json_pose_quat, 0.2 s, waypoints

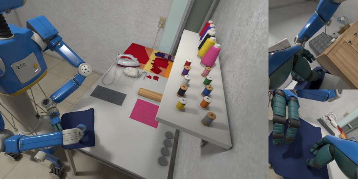R 522 -139 16, 0 0 -100, -9 100 0, 26, tips 15 26 125, 21 67 125, 4 68 125. L 414 -179 33, 58 -40 -71, -59 40 -71, 46, tips 15 -19 124, 21 -79 125, 4 -80 125. Base. Camera 843 -543 917, -10 73 -68, 94 29 16
{"right": {"position": [0.522, -0.139, 0.016], "rotation": [0.000, 0.048, -0.999, 0.001], "gripper": 0.026, "thumb": [0.015, 0.026, 0.125], "index": [0.021, 0.067, 0.125], "middle": [0.004, 0.068, 0.125]}, "left": {"position": [0.414, -0.179, 0.033], "rotation": [0.177, -0.431, 0.818, -0.338], "gripper": 0.046, "thumb": [0.015, -0.019, 0.124], "index": [0.021, -0.079, 0.125], "middle": [0.004, -0.080, 0.125]}, "base": [0.000, 0.000, 0.000]}

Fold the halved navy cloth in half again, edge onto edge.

{"right": {"position": [0.527, -0.138, 0.014], "rotation": [0.002, 0.048, -0.999, -0.001], "gripper": 0.027, "thumb": [0.016, 0.025, 0.124], "index": [0.021, 0.067, 0.126]}, "left": {"position": [0.414, -0.179, 0.027], "rotation": [0.177, -0.431, 0.819, -0.336], "gripper": 0.064, "thumb": [0.015, 0.000, 0.124]}}
